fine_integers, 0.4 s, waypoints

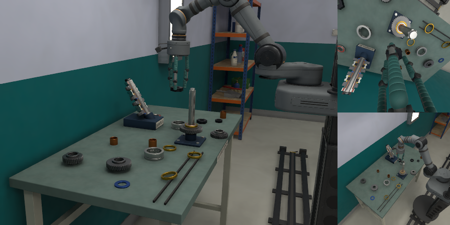R 589 33 253, 2 -1 -100, -92 39 -2, 57. Base. Camera 114 1466 516, 33 -91 -25, -94 -34 2
58876,3350,25265,-17293,26106,-204,5719,0,0,0

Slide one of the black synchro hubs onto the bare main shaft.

53583,4659,29652,-17257,26293,15,4351,1,-1,0
